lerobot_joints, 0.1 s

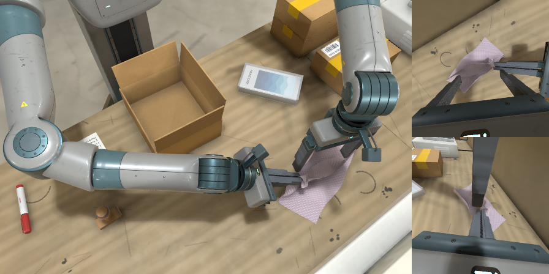R joints 77 22 -91 77 101 -29 -26, 769 84 66, 31 76 -57, 93 -37 0, 2. L joints 102 15 -115 56 -68 79 18, 776 148 119, 0 0 -100, -31 -95 0, 116. Torso joints 664. Camera 885 -258 809, -40 27 -88, 57 82 -1
{"right_j1.pos": 77.5, "right_j2.pos": 21.8, "right_j3.pos": -90.7, "right_j4.pos": 76.7, "right_j5.pos": 100.7, "right_j6.pos": -29.3, "right_j7.pos": -25.7, "right_grip.pos": 2, "left_j1.pos": 102.0, "left_j2.pos": 15.0, "left_j3.pos": -114.8, "left_j4.pos": 56.3, "left_j5.pos": -68.3, "left_j6.pos": 79.0, "left_j7.pos": 18.5, "left_grip.pos": 91, "t1.pos": 664.1}

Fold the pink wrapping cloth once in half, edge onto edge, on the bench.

{"right_j1.pos": 77.5, "right_j2.pos": 21.8, "right_j3.pos": -90.7, "right_j4.pos": 76.7, "right_j5.pos": 100.6, "right_j6.pos": -29.2, "right_j7.pos": -25.6, "right_grip.pos": 0, "left_j1.pos": 101.9, "left_j2.pos": 16.2, "left_j3.pos": -113.8, "left_j4.pos": 58.4, "left_j5.pos": -69.5, "left_j6.pos": 79.1, "left_j7.pos": 8.1, "left_grip.pos": 94, "t1.pos": 664.1}
